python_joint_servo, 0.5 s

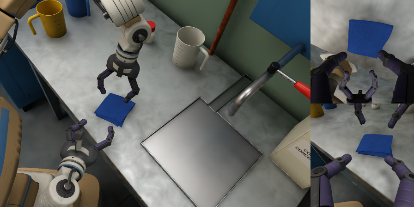R joints 57 3 -82 105 -26 -28 158, 274 215 846, 8 92 -39, 99 -13 -10, 63, tips 0 -28 146, 0 51 147. L joints -38 135 36 114 -57 38 -39, 326 316 871, -19 -21 -96, 97 -21 -15, 58, tips 0 38 146, 0 -37 147. Torso joints 378. Camera 402 -98 1490, 7 54 -84, 99 5 12
right.servo_j([0.996, 0.050, -1.438, 1.831, -0.446, -0.491, 2.765])
right.gripper.move(0.063)
right.move_thumb(0.000, -0.028, 0.146)
right.move_index(0.000, 0.051, 0.147)
left.servo_j([-0.671, 2.356, 0.633, 1.984, -0.994, 0.671, -0.689])
left.gripper.move(0.058)
left.move_thumb(0.000, 0.038, 0.146)
left.move_index(0.000, -0.037, 0.147)
torso.move(0.378)

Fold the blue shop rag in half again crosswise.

right.servo_j([1.060, 0.076, -1.389, 1.927, -0.536, -0.524, 2.888])
right.gripper.move(0.090)
right.move_thumb(0.000, -0.053, 0.146)
right.move_index(0.000, 0.053, 0.147)
left.servo_j([-0.579, 2.375, 0.629, 1.951, -1.052, 0.771, -0.723])
left.gripper.move(0.090)
left.move_thumb(0.000, 0.054, 0.146)
left.move_index(0.000, -0.053, 0.147)
